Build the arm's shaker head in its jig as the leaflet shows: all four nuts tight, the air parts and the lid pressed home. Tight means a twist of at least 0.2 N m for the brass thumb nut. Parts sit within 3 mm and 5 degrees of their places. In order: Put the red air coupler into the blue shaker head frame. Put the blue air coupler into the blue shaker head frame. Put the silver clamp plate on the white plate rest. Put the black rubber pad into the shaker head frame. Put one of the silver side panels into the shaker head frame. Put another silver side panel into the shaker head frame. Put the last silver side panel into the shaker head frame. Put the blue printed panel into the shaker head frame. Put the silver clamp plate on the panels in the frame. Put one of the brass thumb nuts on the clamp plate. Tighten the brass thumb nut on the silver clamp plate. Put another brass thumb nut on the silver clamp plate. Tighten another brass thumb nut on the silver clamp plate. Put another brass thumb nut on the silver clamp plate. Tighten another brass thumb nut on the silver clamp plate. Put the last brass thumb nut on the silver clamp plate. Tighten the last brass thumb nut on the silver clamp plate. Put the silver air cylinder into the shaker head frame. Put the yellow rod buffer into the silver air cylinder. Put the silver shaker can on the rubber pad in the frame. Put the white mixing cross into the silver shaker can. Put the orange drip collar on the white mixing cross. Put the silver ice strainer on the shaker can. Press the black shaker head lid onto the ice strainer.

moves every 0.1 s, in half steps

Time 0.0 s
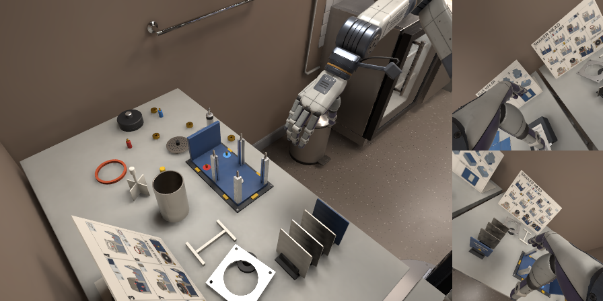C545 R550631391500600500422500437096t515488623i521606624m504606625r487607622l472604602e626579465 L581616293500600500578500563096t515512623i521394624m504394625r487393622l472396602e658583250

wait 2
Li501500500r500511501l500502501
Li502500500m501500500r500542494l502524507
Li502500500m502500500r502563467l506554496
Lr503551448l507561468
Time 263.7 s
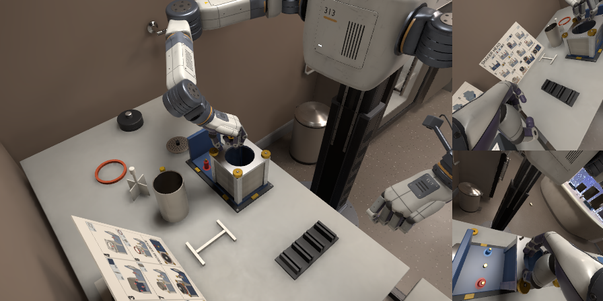C545 R496662413500600500597500525032t506526622i524573625m506572625r490540566l479540559e467601481 L579645338500600500597500524020t517477606i517428608m506456574r490460566l478461559e682593360

R514502461500472500500t498485501
R493500461500472500500t506495501
R466500467500472500500t511505501
R447500487500472500500t511508501
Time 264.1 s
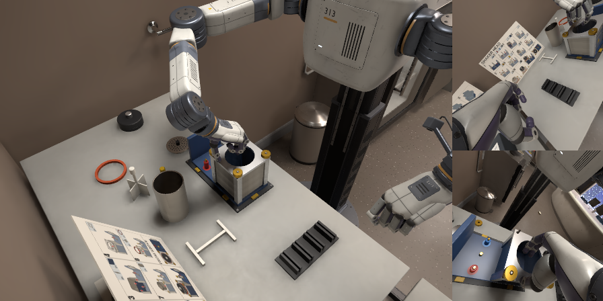C545 R496662406500600500591500541045t506513624i524573625m506572625r490540566l479540559e472602470 L579646337500600500597500524020t517477606i517428608m506456574r490460566l478461559e682593360

R441500510500472502500t507507500e506486487
R455500520500478502500
R474498513t501502500
hold
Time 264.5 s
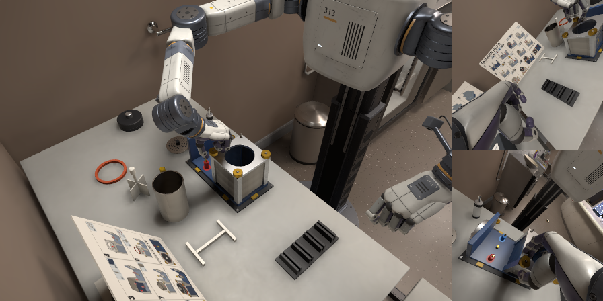C545 R486662407500600500583500556037t515521624i524573625m506572625r490540566l479540559e472600468 L578645337500600500597500524020t517477606i517428608m506456574r490460566l478461559e682593360

R500500500
hold
hold
R507500507
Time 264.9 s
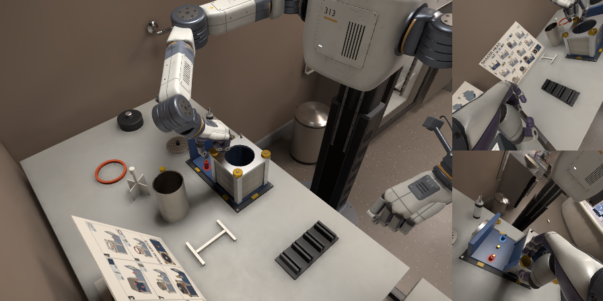C545 R486662407500600500583500556036t515521624i524573625m506572625r490540566l479540559e472600468 L579645337500600500597500524020t517477606i517428608m506456574r490460566l478461559e682593360

R515500514
R512500524
R508500533
R516500536
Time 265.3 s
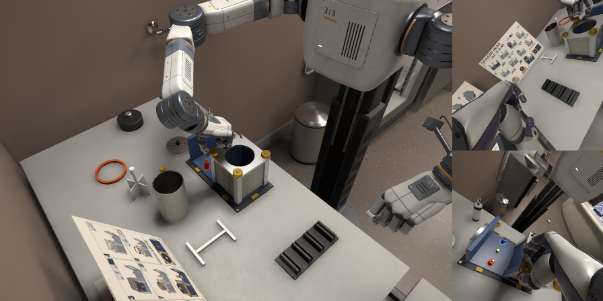C545 R488662410499600500583501556040t514517625i524573625m506572625r490540566l479540559e470600473 L579645337500600500597500524020t517477606i517428608m506456574r490460566l478461559e682593360

R532500531t501506499
R541500513t501509499
R542500495t498511499
R530498473t496508499
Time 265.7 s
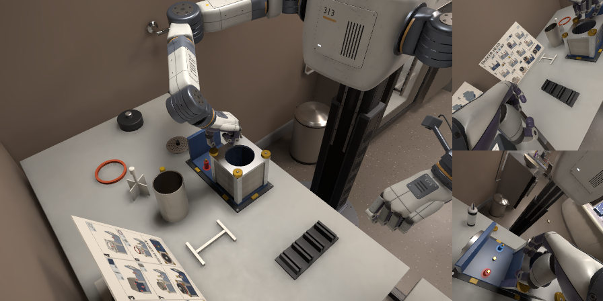C545 R494662415499600500583501556035t520522624i524573625m506572625r490540566l479540559e469601476 L578645338500600500597500524020t517477606i517428608m506456574r490460566l478461559e682593360

R514500461t494504499e514498465
R487502462t495499500e514494465
R469502471t496496501
R459502489t498494501
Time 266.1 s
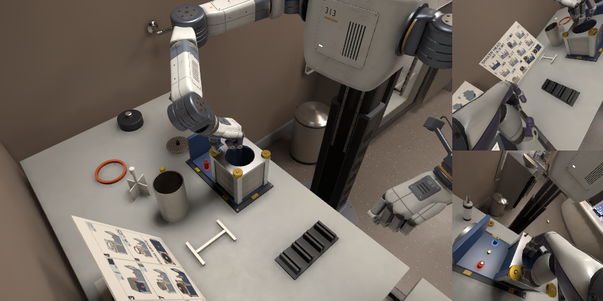C545 R494662409500600500583500556027t513530623i524573625m506572625r490540566l479540559e472601469 L579645337500600500597500524020t517477606i517428608m506456574r490460566l478461559e682592360

R459502507t501491502
R470502525t504491502
R486502539t508494502
R511502541t510499501
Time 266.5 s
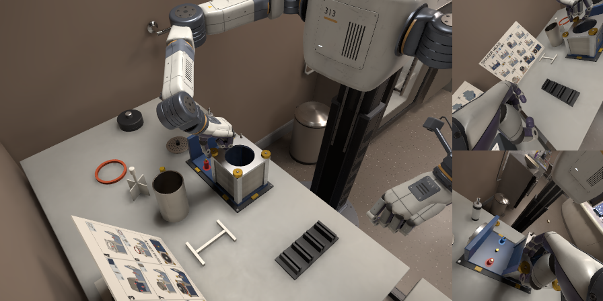C545 R488662410500600500583500556040t508517624i524573625m506572625r490540566l479540559e470601472 L579646337500600500597500524020t517477606i517428608m506456574r490460566l478461559e682592360

R530500535t509504500
R542500517t506508499e495496509
R544500495t501510499
R537500469t497507499
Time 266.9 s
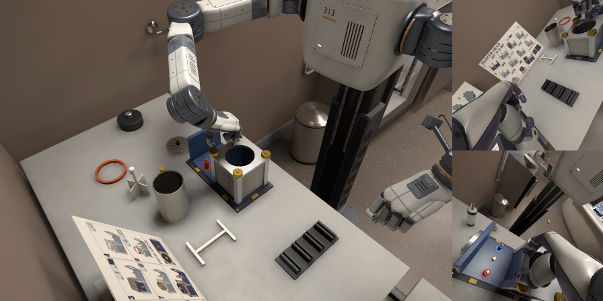C545 R493662415499600500583500556040t522518625i524573625m506572625r490540566l479540559e469600476 L578645338500600500597500524020t517477606i517428608m506456574r490460566l478461559e682593360

R524500453t493505499
R492500451t492500500
R460502458t495499500
R443500486t498498500
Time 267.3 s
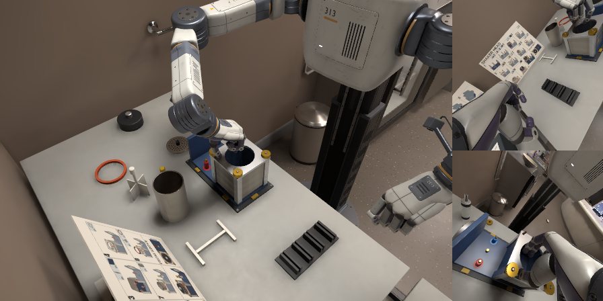C545 R494662406500600501583500556034t515524624i524573625m506572625r490540566l479540559e473601467 L579646337500600500597500524020t517477606i517428608m506456574r490460566l478461559e682593360

R443500510
R462500517t501498500e493490515
R485500509e497494505
Re500494498
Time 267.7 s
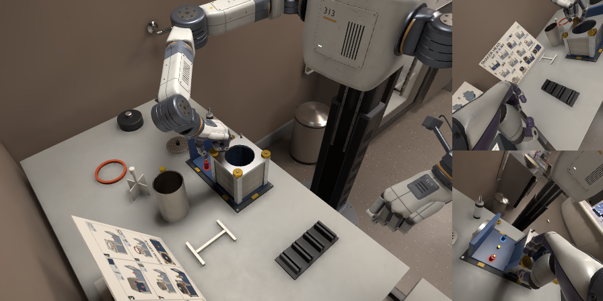C545 R486662408500600500583500556036t515522624i524573625m506572625r490540566l479540559e472600468 L578645337500600500597500524020t517477606i517428608m506456574r490460566l478461559e682593360

hold
hold
hold
Rt500504500i500495500m500496500
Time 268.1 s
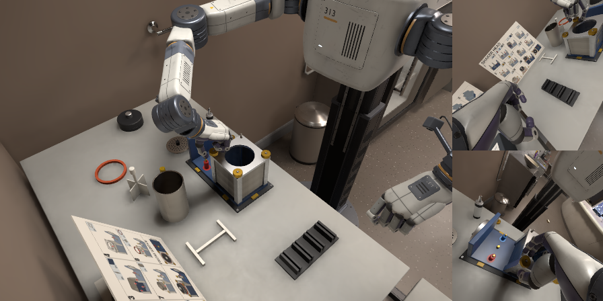C545 R486662407500600500583500556036t515521624i524573625m506572625r490540566l479540559e472600468 L579645337500600500597500524020t517477606i517428608m506456574r490460566l478461559e682593360

R502500500
Ri500495500m500496500
R502500498500506500500t500503500i500495500m500496500
R500502500500544500500t500503500i500495500m500496500
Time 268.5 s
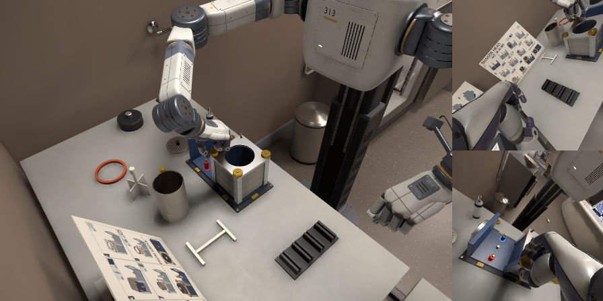C545 R486662407500600500583500555026t515526624i524566625m506567625r490540566l479540559e472600468 L579645337500600500597500524020t517477606i517428608m506456574r490460566l478461559e682593360

R498502500500586500500i500495500m500496500
R498500502498610500500t500503500i500499500m500496500e466508595
R498502502498616500500t500503500i500501500m500496500
R500502500498616500500t500499500i499498500m499500500e474492606
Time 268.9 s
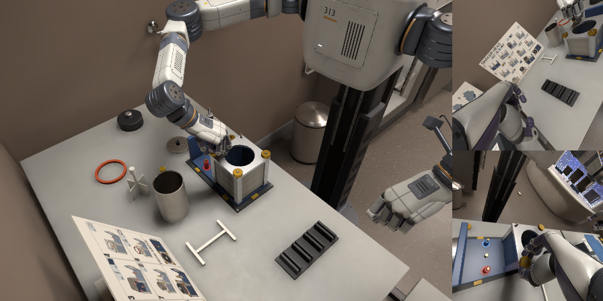C545 R486662408499600501600501491022t515527624i524564626m507564625r490540566l479540559e467602484 L578645338500600500597500524020t517477606i517428608m506456574r490460566l478461559e682592360

R500502498498616498500t501504499i499495499m500498499r500500499
R500502498498612498500t501508498i499494498m500496498r500500497l500500497e487476591
R498500500498604500500t502512497i499495498m500495498e492458572
R498500500498592500500m500496499r500500497
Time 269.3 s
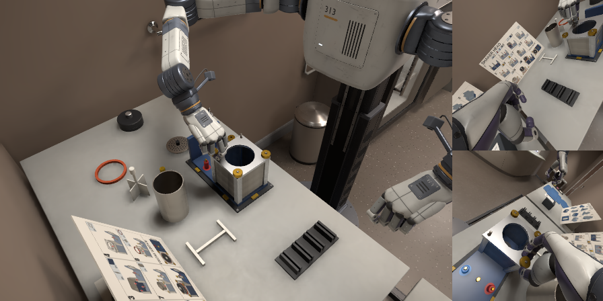C545 R486662407499600501565501424019t515528624i524562625m506562625r490540564l479540557e464597502 L579645337500600500597500524020t517477606i517428608m506456574r490460566l478461559e682592360

R500500500498576500500i499494499r500500497l501501498e499454531
R500500500498568500500r500500497l501501498
R500500500500564500500r500500497l501501498e502452502
R500502500500564498500r500500497l500500498
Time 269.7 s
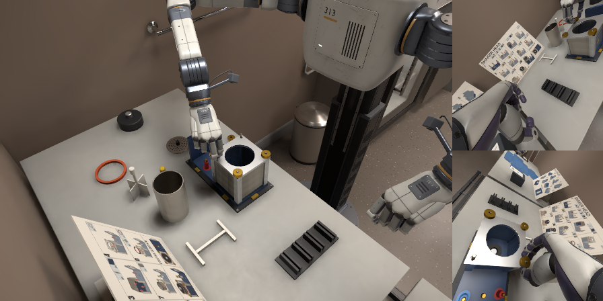C545 R486662407499600500521500402019t515529624i524562626m506563625r490540561l479541555e464588507 L579645337500600500597500524020t517477606i517428608m506456574r490460566l478461559e682592360

R500502500500564500500
R500500500500566500500m499495498r500501497l500500498
R500502500502574500500
R500502500500588500500e500526464
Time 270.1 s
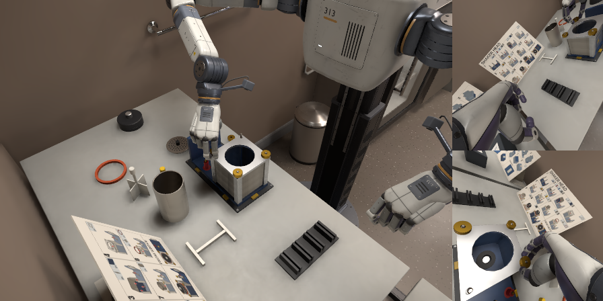C545 R486662407500600500483500402019t514529624i524562626m506563625r490540558l479541553e464589505 L579645337500600500597500524020t517477606i517428608m506456574r490460566l478461559e682593360

R500500500500602502500m500495498r500501499l500501499
R500500498500612502500e507524412
R500500498502616500500
R500500498500618500500r499501499e522522391
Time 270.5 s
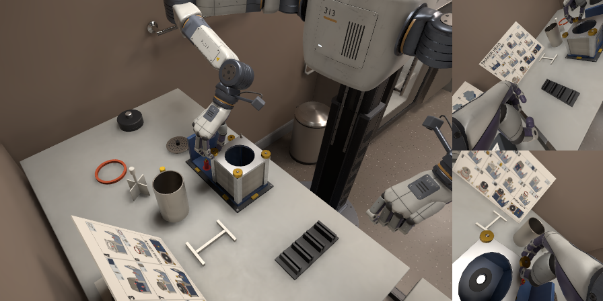C545 R486662407500600499417500444019t514528624i524562626m506562625r490541557l478542551e465593491 L579645337500600500597500524020t517477606i517428608m506456574r490460566l478461559e682592360

R500500498502618502500
R502500498502616502500e533514397
R502500500502602500500e532490413
R502500500502560500500
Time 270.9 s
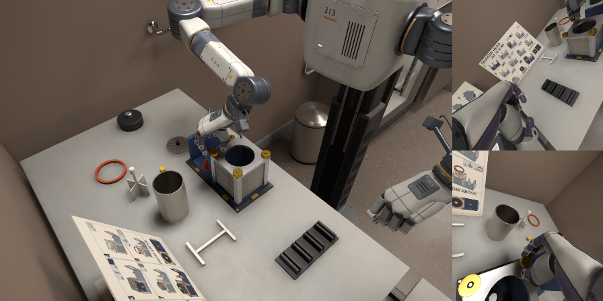C545 R486662407500600498402500518019t512528624i524561626m506563625r490542556l478542551e470595473 L579645337500600500597500524020t517477606i517428608m506456574r490460566l478461559e682592360

R502500502504522499500t506510498r500501500
hold
hold
Rt502508498i499496499
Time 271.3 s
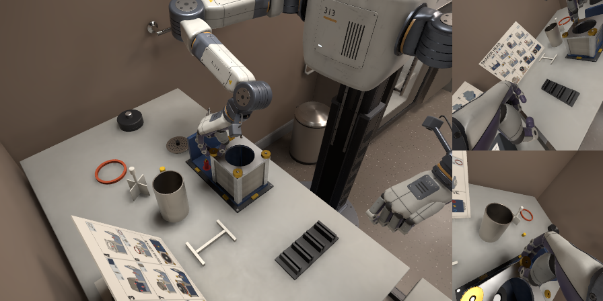C545 R486662407500600500404500527019t516529624i524561626m506563625r490542556l478542551e471595470 L578645337500600500597500524020t517477606i517428608m506456574r490460566l478461559e682592360

R502500500t500504499i500498499m500498499e501488496
Rt499499500i500501500m500501500e501484496
Rt499497500i500502500m500503500
R500500500t499495500i500504500m500505500
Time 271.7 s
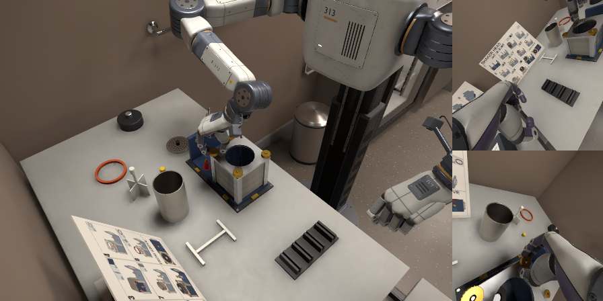C545 R486662407500600500404500527022t516528624i524564626m506565625r490543556l478542551e471593469 L579645337500600500597500524020t517477606i517428608m506456574r490460566l478461559e682592360

Rt499492500i500510500m500508500r500498503l500499501
Rt500495500i499510499m500506500r500497504l501497503
Ri499506500r500499506l501498505
Ri499501500r500500504l500499503
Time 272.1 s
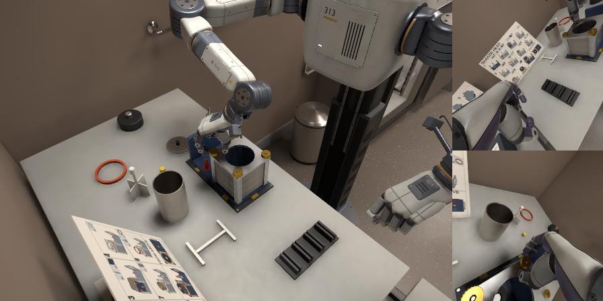C545 R486662407500600500404500527036t515521624i524573625m506572625r490540559l479539553e471593469 L579645337500600500597500524020t517477606i517428608m506456574r490460566l478461559e682592360

Ri500499500r500500502l500500502e502492498
Rr500500502l500500502
R500496500r500500502e500484500
R500492500500498500500r500500502
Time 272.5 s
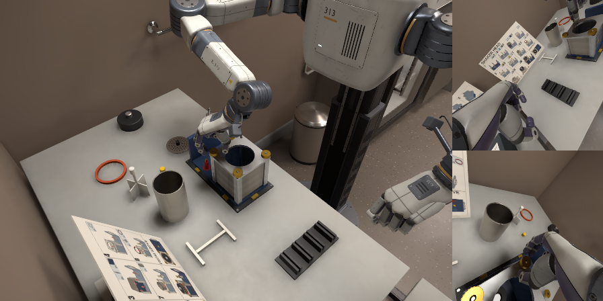C545 R486662407500600500404500527036t515521624i524572625m506573625r490540564l478539557e472591469 L579645337500600500597500524020t517477606i517428608m506456574r490460566l478461559e682592360

R500492500500466500500r500500502l501500502
R500496500500424500500r500500502
R500498502500396500500
R501500504500390500500
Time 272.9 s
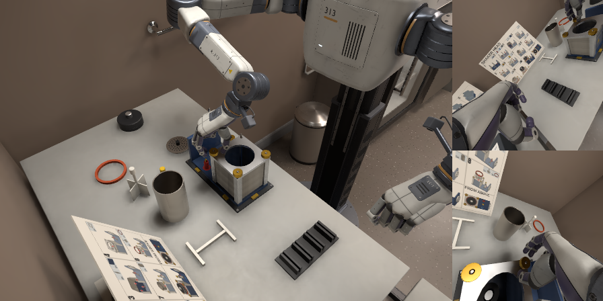C545 R486661407500600501401500484036t515521624i524572625m506573625r490540566l479539559e468588478 L579645337500600500597500524020t517477606i517428608m506456574r490460566l478461559e682592360

R500500502500388500500
R500500500500386500500e481486601
R500500500500388498500
R500498500498390498500e494476582
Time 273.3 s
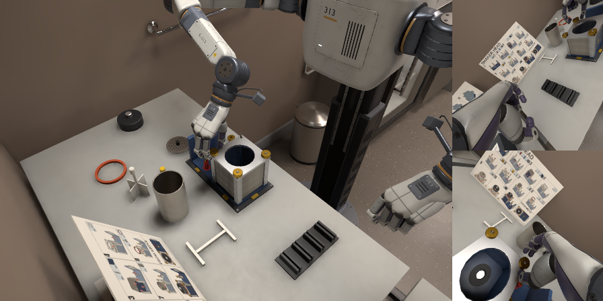C545 R486661407500600502441501420036t515521624i524572625m506573625r490540566l479539559e464585496 L579645337500600500597500524020t517477606i517428608m506456574r490460566l478461559e682592360

R498500502498404498500
R498498500498422498500
R500500500500434498500
R500500498500438498500
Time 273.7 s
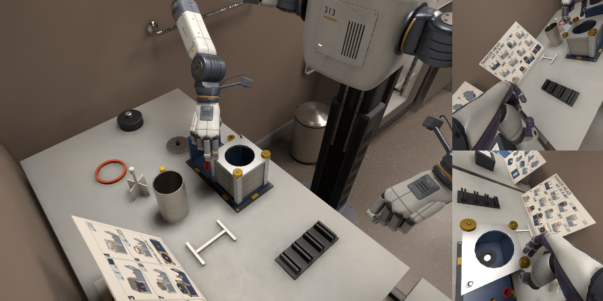C545 R486661408500600501495501400036t515521624i524572625m506573625r490540566l479539559e465579504 L579645337500600500597500524020t517477606i517428608m506456574r490460566l478461559e682592360

R498500498498442500500e502496498
R497498496498444500500e495536507
R498500500500444500500e491572516
R500500502500440498500e492586512
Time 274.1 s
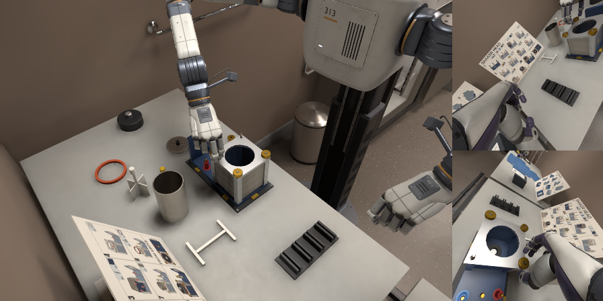C545 R486661407499600501534501406036t515521624i524572625m506573625r490540566l479539559e464584505 L579645337500600500597500524020t517477606i517428608m506456574r490460566l478461559e682592360

R500500502500426500500e497596492 Le500498500
R500502500500412500500
R500502498500400500500
R500500498500394500500
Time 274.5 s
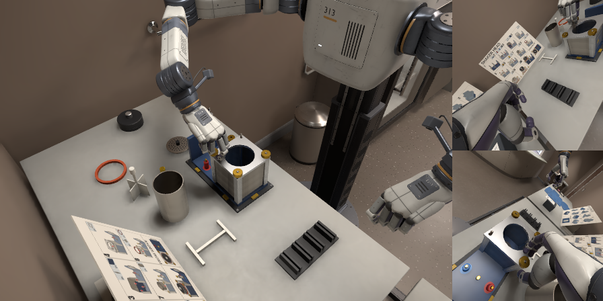C545 R486661408499600500580501440036t515521624i524572625m506573625r490540566l479539559e464599499 L579645337500600500597500524020t517477606i517428608m506456574r490460566l478461559e682592360

R502500498500390500500
R500500498500390500500
R500500498502422500500
hold
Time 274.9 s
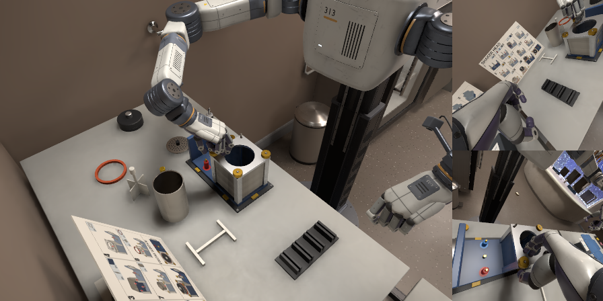C545 R486661407501600499600499500036t515521624i524572625m506573625r490540566l479539559e467603482 L579645337500600500597500524020t517477606i517428608m506456574r490460566l478461559e682592360

hold
R498500502500500502500
hold
R500502500t500504500i500496500m500495500
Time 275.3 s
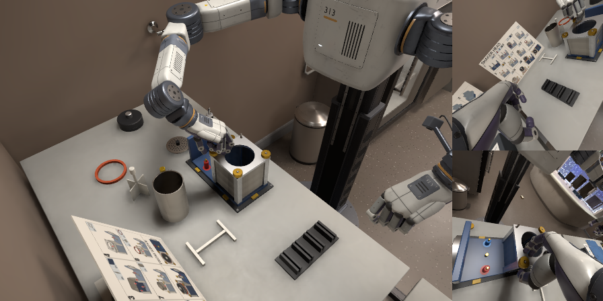C545 R486661407500600500600500508036t515521624i524572625m506573625r490540566l479539559e468603481 L579645337500600500597500524020t517477606i517428608m506456574r490460566l478461559e682592360

R500506498e500494498
R500510500i500496500m500495500
Rt500503500i500496500m500495500
R500502502500516500500i500496500m500495500
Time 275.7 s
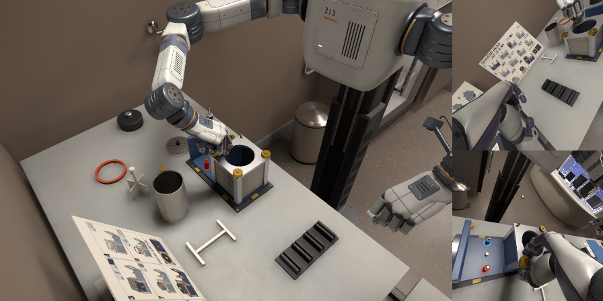C545 R486662407500600500600500508028t515525624i524568625m506567625r490540566l479539559e468602480 L579645337500600500597500524020t517477606i517428608m506456574r490460566l478461559e682592360

R498502500500554502500t500503500i500496500m500495500
R498502500500590502500t500503500i500495500m500495500e480494587
R498502502498608500500t500503500i500498500m500495500
R498502502498610500500t500501500i499500500m500499500
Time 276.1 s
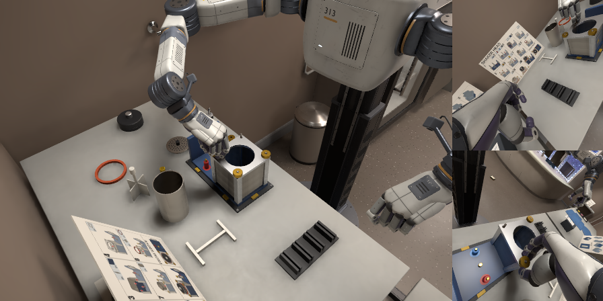C545 R486662407499600501590501457021t515527624i524563625m506562626r490540566l479539559e465602494 L579645337500600500597500524020t517477606i517428608m506456574r490460566l478461559e682593360

R498502500498602498500t501505499i499499499m500498498r500500499l500500499e492472581
R498502500500594500500t502510498i499496499m500496498r500500497l500500497
R498502500500584500500t502511497m500494497e496448537
R500502500498576500500i500494499m500493498r500500497
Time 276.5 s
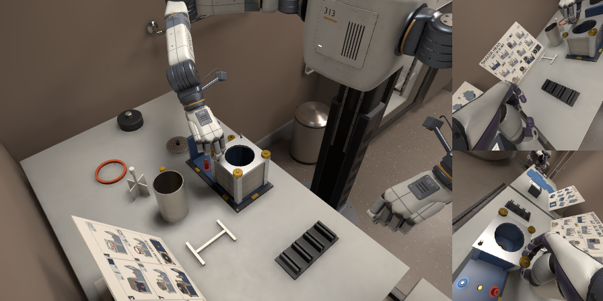C545 R486662407500600501545501411019t514528624i523563625m506562625r490540564l479539557e463595506 L579645337500600500597500524020t517477606i517428608m506456574r490460566l478461559e682592360

R500502500498572500500t503510498r500500497l501501498e499482518
R502502500500572500500t505509498i499496499l501501498e501524516 Le500500498
R500502500500578500500t507510498m499492497r500500497l501501498e502556512
R498502500500584500500t508511498l500500498e505578503
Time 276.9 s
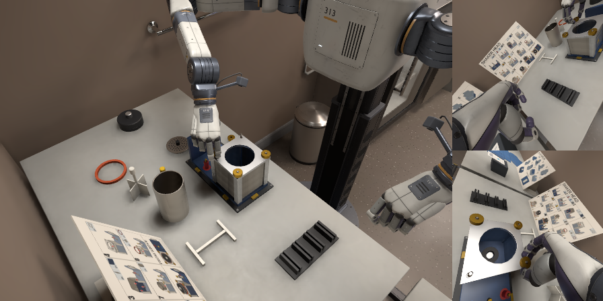C545 R486662407500600501497501400019t511528624i524561625m506563626r490540561l479540555e464597509 L579645337500600500597500524020t517477606i517428608m506456574r490460566l478461559e682592360

R500502500500596500500r500501497l500500498
R500500500500606500500l500500498
R500500498500610502500
R498502498500610502500r500501498l500501499
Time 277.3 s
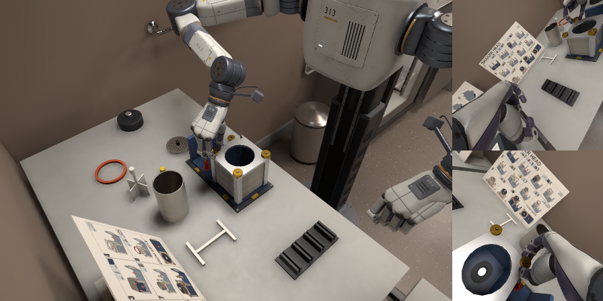C545 R486662407501600500434500425018t516529624i524561625m506563626r490541558l479540552e465608501 L579645337500600500597500524020t517477606i517428608m506456574r490460566l478461559e682592360

R498500500500576502500
hold
Rr499501499l500501499
R500500500502502500500
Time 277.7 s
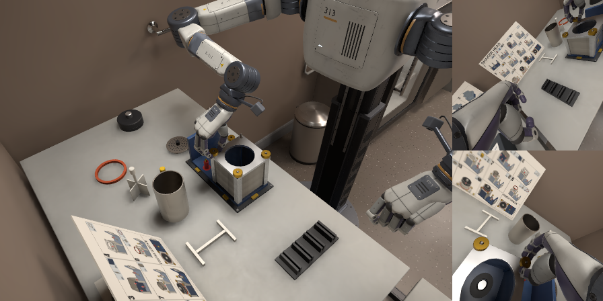C545 R486662407500600499413500451018t515528624i524561625m506562626r490542557l478541552e466611493 L579645337500600500597500524020t517477606i517428608m506456574r490460566l478461559e682592360

hold
hold
hold
R500500500500502500500t505518494i499494498m500489495l500500501
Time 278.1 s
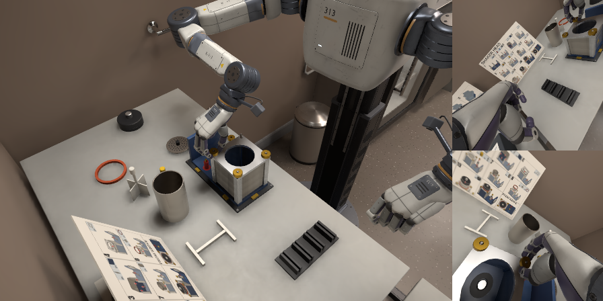C545 R486662407500600500413500451018t515528624i524561625m506562626r490543556l478542551e466611492 L579645337500600500597500524020t517477606i517428608m506456574r490460566l478461559e682592360

R500500500500514500500t506526490i498490496m500486493
R500500500500526500500m500485493e504502477
R500500500500532500500t506527490i498488496m499484493l501500500
R500500500500534500500
